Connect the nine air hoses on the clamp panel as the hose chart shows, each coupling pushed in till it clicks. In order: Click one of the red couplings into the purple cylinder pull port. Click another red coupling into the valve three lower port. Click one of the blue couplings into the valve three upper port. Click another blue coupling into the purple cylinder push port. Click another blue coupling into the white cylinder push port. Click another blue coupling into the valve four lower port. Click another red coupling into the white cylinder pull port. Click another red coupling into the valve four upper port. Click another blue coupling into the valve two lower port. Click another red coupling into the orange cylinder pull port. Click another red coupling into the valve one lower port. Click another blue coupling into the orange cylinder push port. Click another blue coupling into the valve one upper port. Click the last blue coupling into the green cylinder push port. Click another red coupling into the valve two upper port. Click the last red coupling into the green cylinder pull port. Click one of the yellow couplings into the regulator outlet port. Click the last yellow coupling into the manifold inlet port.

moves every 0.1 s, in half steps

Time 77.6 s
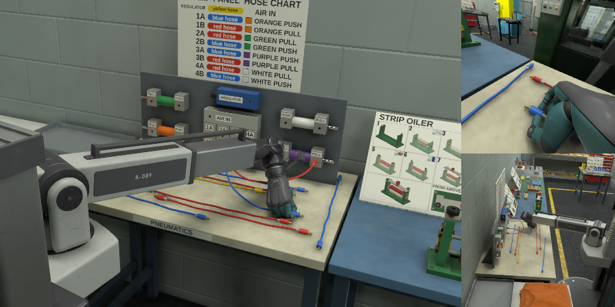C522 R555679569543590497480506402000t519536603i519558602m507533579r492530572l484531562e517631581

Rm500499496r500499496l500499496
R502506501i505477482m500499496r500499496
R500486503499496502500m500499496r500499496l500500498
R500462507499490502500m500500496r500500496l500501498
R495440521502476501500t503524481i505477481m500500497r500500496
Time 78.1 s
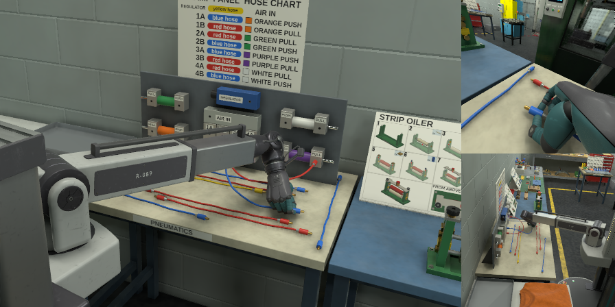C522 R554674570542591499485506401000t518537604i519559603m507532573r492529566l483531557e516628581

R490434535502462501500t503520485i505480485m500500496r500500496l500501498
R483440547503450502500t502516489i503483489m500500496r500500496l500500498
R482452556502446504500t502513492i503486492r500500496
R482460566502446504500t502516490i504484489m500500499r500500498l501500500
R481462575499444504500t502518487i504481485l501500501
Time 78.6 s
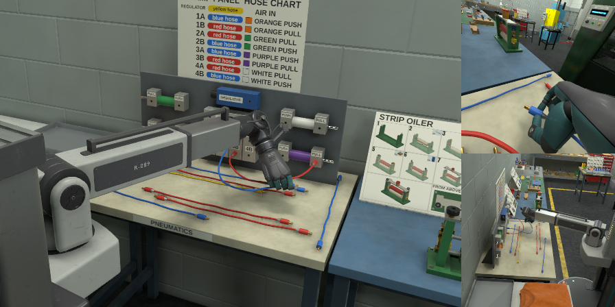C522 R550660585535592519530508405000t518536604i519560604m507532569r492528563l483531555e504615582

R481468578499444504500t502521485i505479483m500500501l501500502
R484476577499444504500t503523483i506477481
R487484572499442504500t504525481i506476479
R489490566500442503500
R494496563502442501500r500501499
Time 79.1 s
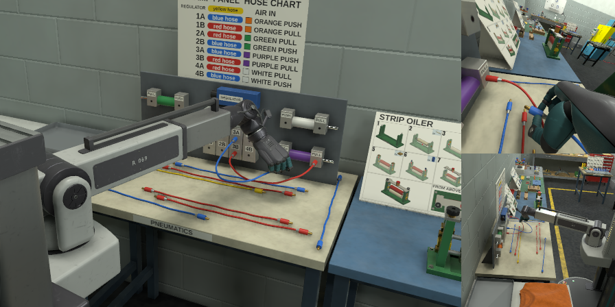C522 R545655604519593531572508432000t518537603i519559603m507532569r492528563l483531555e497609586

R497500562503444500500
R502504568503446500500
R507506572502452501500
R514508567502464501500
R515510555502480501500
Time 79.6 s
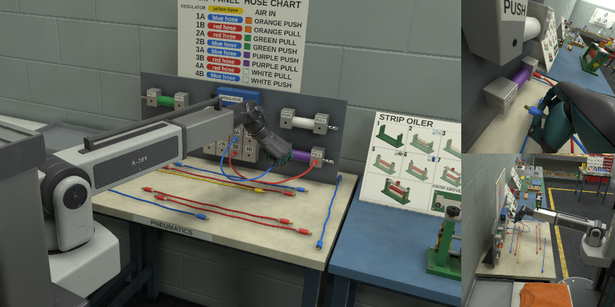C522 R546656622505593536594508466000t518537603i519559603m507532569r492529564l483531556e499609589

R511508533503492500500
Rt503524482i506477480
R503502500502500501500t503520486i505480484m500500499r500500498l501500500
Rt502516490i504483488r500499497l500500499
Rt502512493i503487492
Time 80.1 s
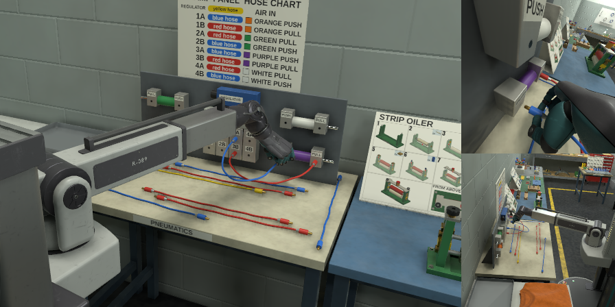C522 R547657624504593537594509468000t519536604i519559603m507532569r492528563l483531554e501610592

R500500500t501511493r499500499l500500501
Rm500500501
hold
R502502504504500498500
R501502508508498496500
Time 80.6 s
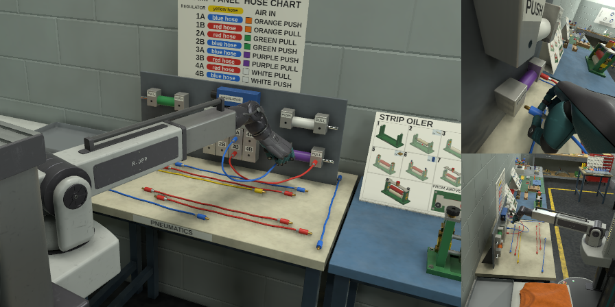C522 R547657625505592539594509468000t519536604i519559604m507532569r492528563l483531555e501611592

R503502510507498497500
R503500510
R504500508
R503500507
R503500507
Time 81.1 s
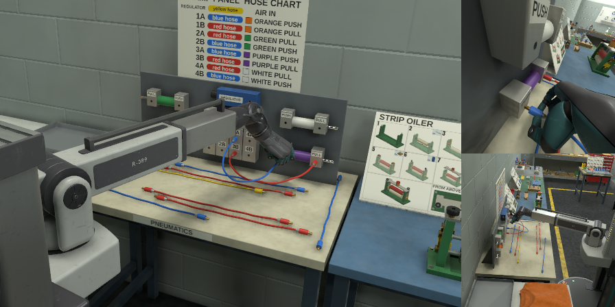C522 R547657627505591541595509469000t518536604i519559604m507532569r492528563l483531555e501611592

R501500508
R502500511
R503500512t502514492i504484489l501500502
R502500514t503517490i505482487
R502502514500500500500t503520487i505480484
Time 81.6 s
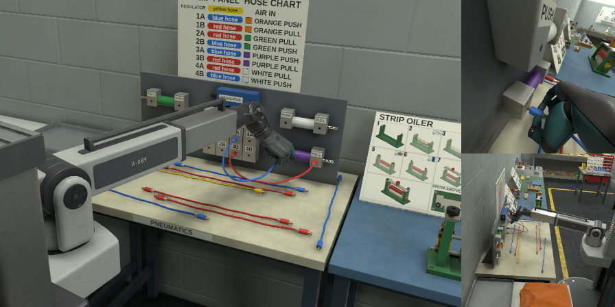C522 R548657628505591541595509469000t518536603i519559603m507532569r492529563l483531556e501611594

R502502511t504522485i506478482r500500499
Rt504525483i506477480
Rt505526482i507476479
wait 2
R501502513
R502502518
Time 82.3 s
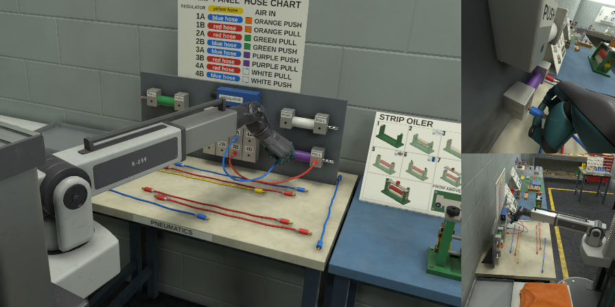C522 R548657629505591541594509468000t518537603i519559603m507532569r492528564l483531556e502611594

R502502521
R501502523
R500502524t505525481i506476480m500501500
R499502522
hold
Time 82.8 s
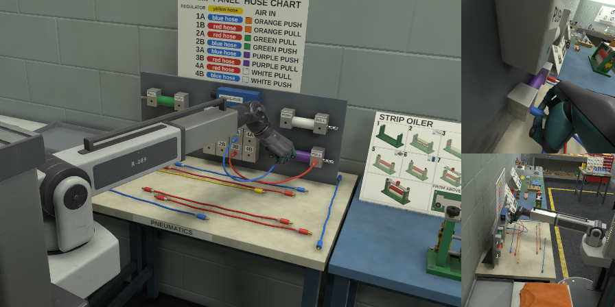C522 R548657630505591541594509468000t517537603i519559603m507532569r492528564l483531556e502611596

R499502519
R499502512
R498502506
R497502500
R497502498
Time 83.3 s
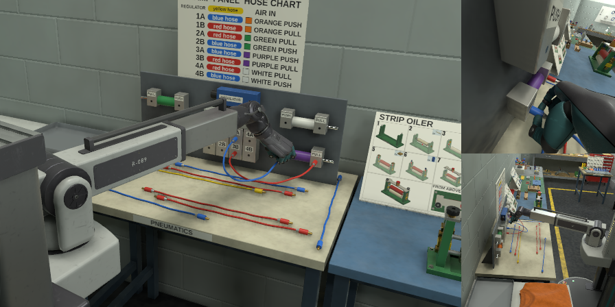C522 R548657630505591542595509469000t518537603i519560603m507532570r492528564l483531556e502611595

R497500498
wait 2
R499500502t501514491i503486491r500500499l500500501
Rt499500500i500501500r500501500l501500500
R499500502t500499500r499500500l501500500
Rr500500499l501500500
Rt500499500i500499500r500500499l499500500
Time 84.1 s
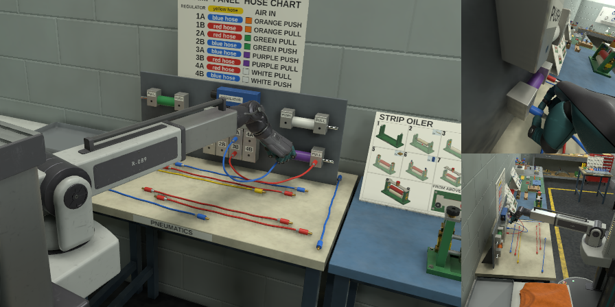C522 R548657630505591541595509469000t518536604i519562604m507533570r492529564l483531556e502611595

R500498500t500499500i500500499l500500501
R495482494500496500500t500495501i499503500l500500501
R484462488500490500500t501495501l501500500
R457450494500478500500t500497499
R433450504500466500500t500499499m500500506r500499505l500501504
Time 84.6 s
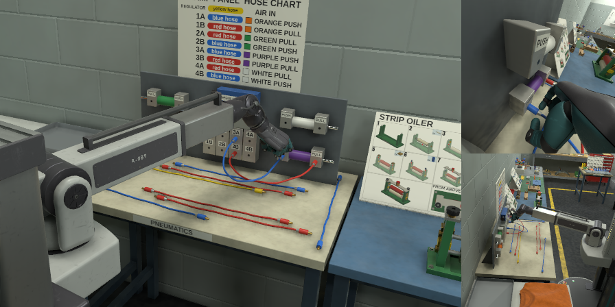C522 R541649629501591541598508479004t519531604i518565604m507533570r492529564l483531556e499606592

R414456517500458500500i500500501m500501511r499501510l500500506
R405464522500456500500m500502512l500500510
R400472526500454500500t499500500r499502508l500500510
R396480528500454503500m499503506r500501503l500500506
R396488528500454503500m499501503r500501503l500500504
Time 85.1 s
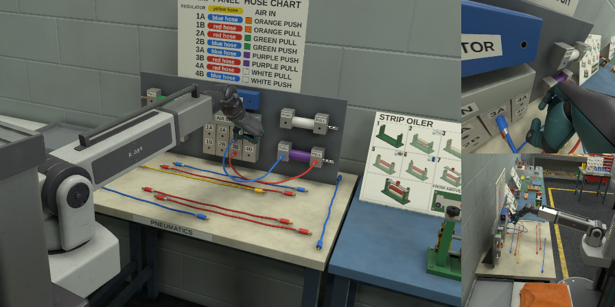C522 R518641634487591539599508515005t518531604i518565605m507535583r491530576l483531567e483599586

R393496529500454503500m500501503l500501503
R393510529500454503500m500501502r500501501
R394522527500456503500
R397536527500454503500l500501502
R404544527502454501500
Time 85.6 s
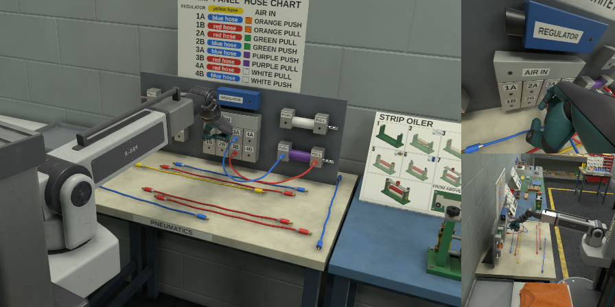C522 R487646641471591529583508555006t518531604i518565605m506536586r491532578l482532570e469601586

R408550528502452501500
R413554528502450501500
R417558529503450500500
R424562529503452500500
R432568532503454500500
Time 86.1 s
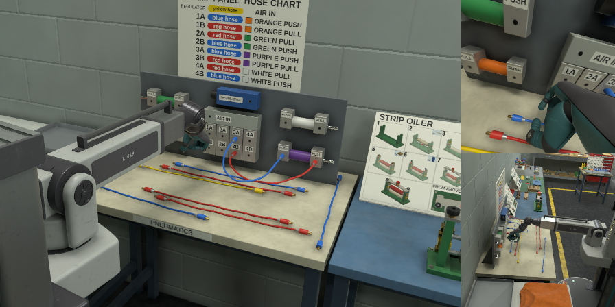C522 R467659647463591518556506583006t518531604i518565605m506536586r491532579l482532570e461613590

R445570535503460500500
R468564531502474501500
R485552524502486501500
R498530513502494501500
hold
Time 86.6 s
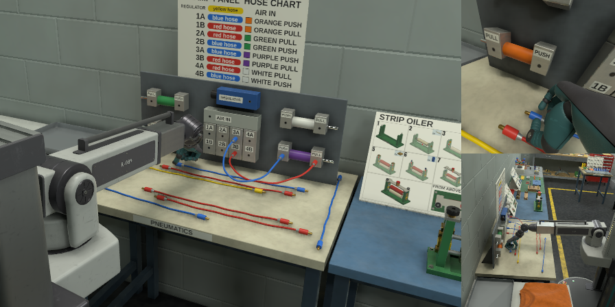C522 R458673653461591511537504593006t518531604i518565605m506536586r491532579l482532570e461625598

hold
hold
hold
R502514501499500502500
R502526504
R504530505
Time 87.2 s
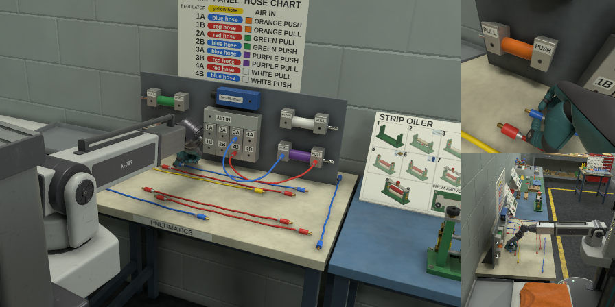C522 R458676654460591511537505593006t518531604i518565605m506536586r491532579l482532570e461627598

R504524505
R503516502
R503512502
hold
Rt499499500i499502501
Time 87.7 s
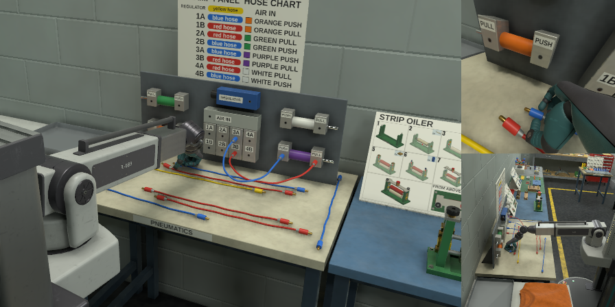C522 R459678655460591511537505593005t518530604i519564604m506536586r491532579l482532570e462630599

Rt499499501
Ri499503502
Rt499500500i499502502
Rt499504500i500498501
Rt499505500i500497501
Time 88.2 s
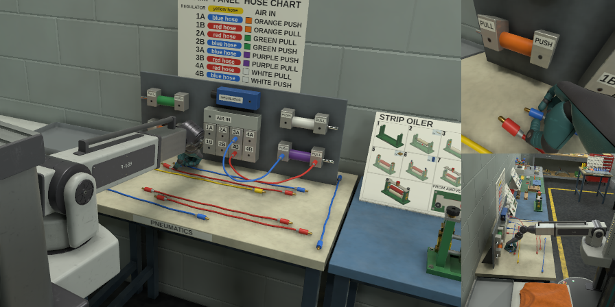C522 R459678655460591511537505593004t518530604i518562604m506536586r491532579l482532570e462630599

Ri500497501
Rt499505499i500496500
Ri500496500
Rt499502499i500499500
Rt500514493i502488493m500499498r500499497l500500498
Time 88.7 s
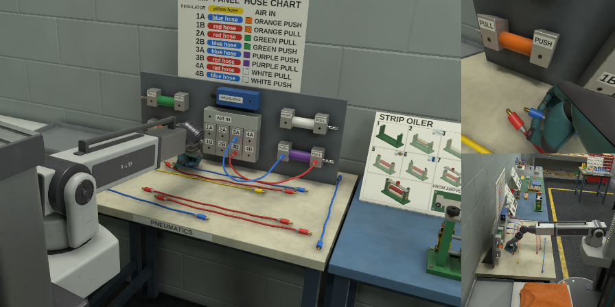C522 R459678654460591510537505593000t519533604i519559603m506536586r491532578l482532570e462630599

Rt502524484i505480484m500498496r500499496l501499496
Rt503529479i504476478m500498496r500499496
Rt503529479i502477480m500498496r500499496l502499496
Rm500498496r500499496l502500496
Rt503529478m500499496r500499496l501500496
